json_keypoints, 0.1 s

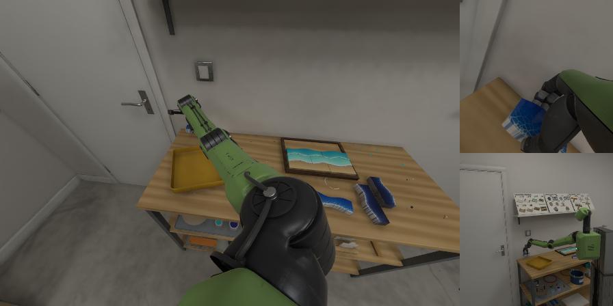R 658 -557 921, 1 1 -100, 61 -79 0, 48, tips 15 15 124, 24 78 125, 6 78 125, -10 43 56. Base. Head -57 46. Camera 94 -68 1446, 38 -59 -72, -84 -54 0
{"arm": {"points": [657.3, -558.4, 1040.6, 637.6, -530.4, 920.6, 679.3, -584.6, 920.6], "thumb": [14.8, 14.6, 124.4], "index": [23.8, 77.9, 125.5], "middle": [6.3, 78.0, 125.5], "ring": [-10.3, 42.9, 55.6]}, "base": [0.0, 0.0, 0.000], "head": [-1.000, 0.801]}

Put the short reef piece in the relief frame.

{"arm": {"points": [657.2, -558.4, 1055.7, 642.0, -536.3, 935.7, 674.6, -578.6, 935.7], "thumb": [16.9, 48.2, 115.9], "index": [22.3, 60.0, 122.3], "middle": [5.6, 60.0, 120.5], "ring": [-10.3, 42.4, 55.7]}}
